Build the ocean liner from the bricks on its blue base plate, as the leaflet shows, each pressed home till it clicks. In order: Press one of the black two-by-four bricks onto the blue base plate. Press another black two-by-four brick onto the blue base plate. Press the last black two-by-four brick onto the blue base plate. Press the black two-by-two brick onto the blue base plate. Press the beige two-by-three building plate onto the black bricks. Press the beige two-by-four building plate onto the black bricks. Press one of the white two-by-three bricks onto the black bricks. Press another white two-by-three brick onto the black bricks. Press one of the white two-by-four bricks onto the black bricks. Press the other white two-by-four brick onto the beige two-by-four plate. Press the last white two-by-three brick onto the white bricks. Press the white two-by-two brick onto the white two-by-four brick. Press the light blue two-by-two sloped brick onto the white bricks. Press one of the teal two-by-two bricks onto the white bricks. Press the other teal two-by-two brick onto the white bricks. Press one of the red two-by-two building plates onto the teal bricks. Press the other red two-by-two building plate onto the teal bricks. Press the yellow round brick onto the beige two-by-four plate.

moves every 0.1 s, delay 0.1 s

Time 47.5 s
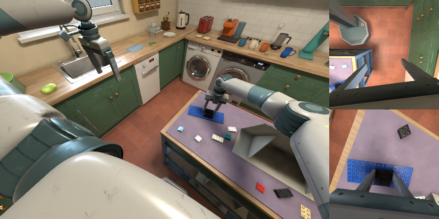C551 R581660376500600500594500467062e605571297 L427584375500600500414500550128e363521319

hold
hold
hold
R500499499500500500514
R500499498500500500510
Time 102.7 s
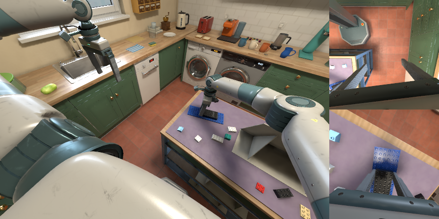C551 R568661377500600499535501594062e598569302 L427584375500600500414500550128e363522320

R500515499
R500517499
hold
hold
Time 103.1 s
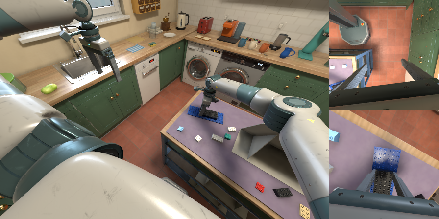C551 R568662378500600499535501594062e597570303 L427585376500600500414500550128e363522321

hold
R501510499
R501506499
R500502499
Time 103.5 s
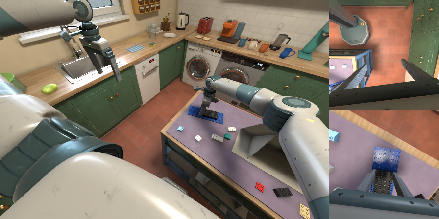C551 R568662378500600499535501594062e597570303 L428585376500600500414500550128e364522321

R500498499
R500497498
R500496497
hold
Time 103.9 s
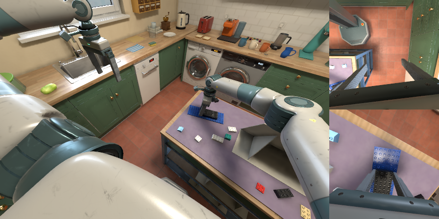C551 R567661377500600499535501594062e597569301 L427585375500600500414500550128e363522319

hold
hold
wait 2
R500500499
R500501498
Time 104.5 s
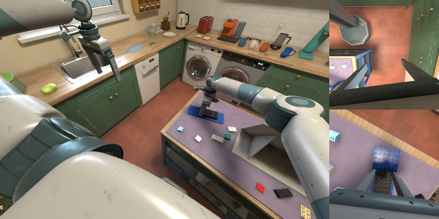C551 R567661377499600499535501594062e598569301 L427584375500600500414500550128e363522319

hold
hold
hold
R500499499500500500514
